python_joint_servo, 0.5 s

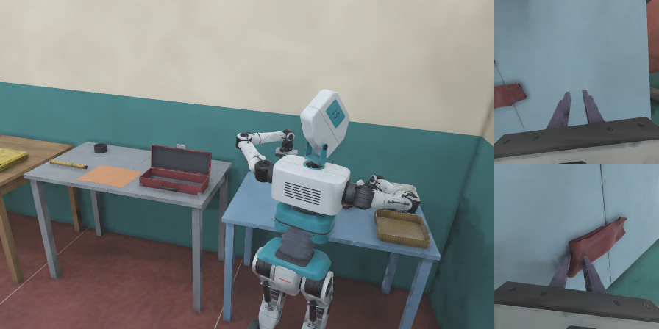R joints 69 41 -78 84 -90 56 -128, 579 -118 826, 23 50 -83, 21 81 55, 30. L joints 103 51 -100 91 -82 90 -131, 500 297 942, 0 0 -100, -17 99 0, 30. Torso joints 328. Base. Camera -1425 -405 1895, 82 41 -40, 47 -88 5
right.servo_j([1.198, 0.716, -1.357, 1.459, -1.573, 0.977, -2.231])
right.gripper.move(0.030)
left.servo_j([1.796, 0.896, -1.739, 1.589, -1.429, 1.577, -2.290])
left.gripper.move(0.030)
torso.move(0.328)
base.move(0.000, 0.000, 0.000)

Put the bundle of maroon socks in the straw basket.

right.servo_j([1.275, 0.808, -1.347, 1.558, -1.526, 1.054, -2.204])
left.servo_j([1.793, 0.896, -1.741, 1.588, -1.430, 1.573, -2.291])
torso.move(0.330)
